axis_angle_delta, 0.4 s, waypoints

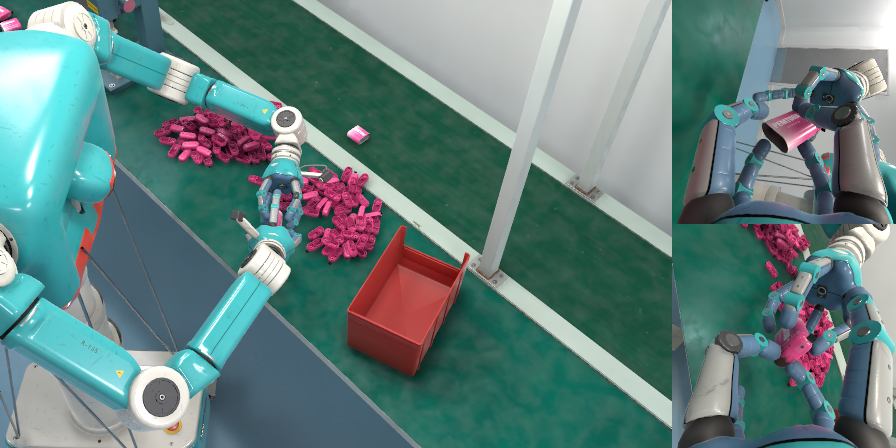R 438 65 128, 2 85 -53, 100 -3 0, 10, tips 0 -13 112, 76 0 122, 0 11 112, -75 0 122. L 441 98 123, -5 -96 -26, 71 -22 68, 43, tips 0 28 123, 28 0 123, 0 -29 123, -30 0 123. Camera 539 -938 1376, 1 64 -77, 100 2 3

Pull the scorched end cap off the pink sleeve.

right position: 0.0 0.0 0.0; gripper: 0.0; thumb: 0.0 1.8 -1.8; index: 0.0 0.0 0.0; middle: 0.0 -2.7 -2.8; ring: -0.1 0.0 0.0
left position: -0.1 -0.2 -0.1; rotation: 1.00 -0.03 0.00 7.1; gripper: 4.3; thumb: 0.0 0.0 0.0; index: 0.0 0.0 0.0; middle: 0.0 0.0 0.1; ring: 0.1 0.0 0.0
